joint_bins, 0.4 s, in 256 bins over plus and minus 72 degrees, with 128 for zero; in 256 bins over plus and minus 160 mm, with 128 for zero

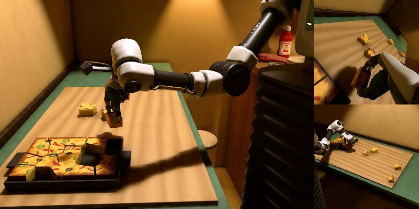R joints 38 -9 65 -45 -103 85, 546 -263 97, 0 0 -100, 0 -100 0, 52, tips 15 10 124, 24 77 126, 6 77 125, -10 43 56, -22 42 51. Torso joints 422. Base. Camera 730 544 439, -35 -87 -36, -93 37 1

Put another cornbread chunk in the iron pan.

128 128 128 128 128 128 99 128 128 128 128 128 128 128 128 128 128 128 128 128 128 128 128 167 215 115
